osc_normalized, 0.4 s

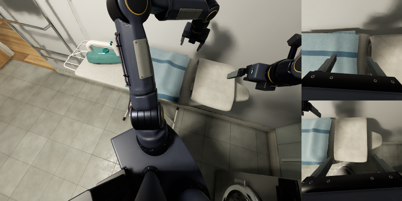R 451 138 1151, 28 40 -87, 77 -64 -4, 110. L 455 462 1064, 17 23 -96, 62 -78 -7, 84. Camera 1 57 1533, 20 39 -90, 89 -46 0

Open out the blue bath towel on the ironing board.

[0.141, 0.128, -0.154, 0.057, -0.124, 0.213, -1.00, 0.180, 0.114, -0.273, 0.045, -0.075, 0.182, -0.53]
